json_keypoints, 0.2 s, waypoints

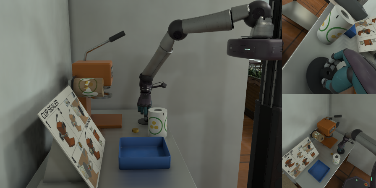R 479 -276 34, 0 0 -100, 31 95 0, 26, tips 15 25 124, 24 66 125, 6 66 125, -10 43 56, -22 42 51. Base. Camera 836 1015 476, -23 -95 -22, -97 24 0
{"arm": {"points": [479.1, -276.4, 154.0, 472.4, -297.8, 33.9, 486.6, -254.0, 34.1], "thumb": [14.7, 25.2, 124.0], "index": [24.2, 66.1, 125.2], "middle": [6.1, 66.4, 124.5], "ring": [-10.0, 42.7, 56.0], "little": [-21.6, 41.6, 51.1]}, "base": [0.0, 0.0, 0.000]}

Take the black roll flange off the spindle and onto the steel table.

{"arm": {"points": [477.7, -277.1, 141.2, 473.3, -291.2, 21.1, 482.8, -262.0, 21.2], "thumb": [17.6, 49.2, 116.0], "index": [21.5, 54.1, 121.3], "middle": [5.9, 55.3, 120.4], "ring": [-10.5, 42.3, 56.2], "little": [-21.2, 41.5, 51.6]}}
